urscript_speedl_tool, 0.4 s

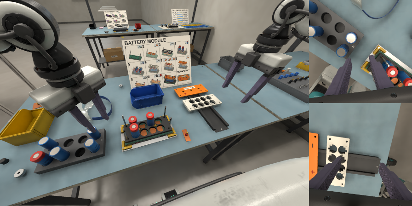R 339 276 340, 0 100 0, 28 0 -96, 92. L -185 286 194, 0 100 2, 49 -1 87, 43. Base. Camera 426, 0 71 70, 100 0 0

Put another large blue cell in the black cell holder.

speedl(in_tool([0.000, 0.000, 0.000, 0.00, 0.00, 0.00]), a=5) # right
rq_move(72) # right
speedl(in_tool([0.147, -0.181, 0.038, 0.00, -0.01, 0.00]), a=5) # left
rq_move(175) # left
set_base([0.000, 0.000, 0.000])
